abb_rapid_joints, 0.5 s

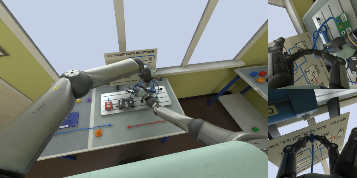R joints 25 22 -57 55 22 10 -32, 724 -150 115, 93 33 -17, -29 93 23, 12, tips 0 -17 145, 23 103 129, 0 13 147, -23 103 129. L joints 78 -11 -99 55 -42 -22 109, 661 -235 257, 49 -38 -79, -62 49 -62, 0, tips 0 11 129, 23 -82 143, 0 -7 131, -23 -82 143. Torso joints 925. Base. Camera 131 -16 845, 61 -11 -79, -18 -98 0
T_ROB_R: MoveAbsJ [24.7,21.6,-56.8,55.5,22.5,9.6,-32.4], vmax, fine, tool0;
T_ROB_R: g_MoveTo 11.9;
T_ROB_R: Set_thumb [0.0,-16.5,145.0];
T_ROB_R: Set_index [23.0,102.5,129.2];
T_ROB_R: Set_middle [0.0,13.1,147.3];
T_ROB_R: Set_ring [-23.0,102.6,129.0];
T_ROB_L: MoveAbsJ [78.1,-10.8,-98.6,55.3,-42.2,-22.1,109.0], vmax, fine, tool0;
T_ROB_L: g_MoveTo 0.2;
T_ROB_L: Set_thumb [0.0,11.4,129.2];
T_ROB_L: Set_index [23.0,-82.0,143.1];
T_ROB_L: Set_middle [0.0,-6.5,131.4];
T_ROB_L: Set_ring [-23.0,-81.9,143.3];
Set_torso [924.9];
Set_base [0.0,0.0,0.0];

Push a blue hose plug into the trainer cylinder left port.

T_ROB_R: MoveAbsJ [24.7,21.5,-56.8,55.3,22.5,9.7,-32.4], vmax, fine, tool0;
T_ROB_R: g_MoveTo 0.0;
T_ROB_R: Set_thumb [0.0,12.8,128.4];
T_ROB_R: Set_index [23.0,95.6,135.1];
T_ROB_R: Set_middle [0.0,-30.1,117.0];
T_ROB_R: Set_ring [-23.0,95.6,134.9];
T_ROB_L: g_MoveTo 0.0;
T_ROB_L: Set_thumb [0.0,8.0,127.1];
T_ROB_L: Set_index [23.0,-81.9,143.1];
T_ROB_L: Set_middle [0.0,-0.1,127.4];
T_ROB_L: Set_ring [-23.0,-81.6,143.5];
Set_base [-0.1,-0.2,0.0];
